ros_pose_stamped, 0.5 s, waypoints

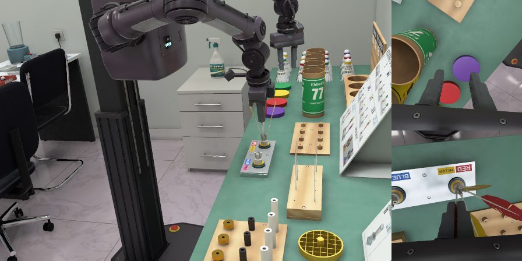R 414 -5 129, -2 21 -98, -13 97 21, 2. L 425 308 206, 0 0 -100, -81 -59 0, 36. Camera 771 -1191 618, -41 83 -38, 91 40 -11
right_pose: {position: {x: 0.4139, y: -0.0048, z: 0.1291}, orientation: {x: 0.065, y: -0.992, z: -0.104, w: 0.005}}
right_gripper: {position: 0.0015}
left_pose: {position: {x: 0.4252, y: 0.3078, z: 0.2057}, orientation: {x: 0.891, y: -0.454, z: 0.002, w: 0.000}}
left_gripper: {position: 0.0359}

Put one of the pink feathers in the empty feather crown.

right_gripper: {position: 0.0242}
left_pose: {position: {x: 0.4253, y: 0.3079, z: 0.2056}, orientation: {x: 0.891, y: -0.454, z: 0.002, w: 0.000}}
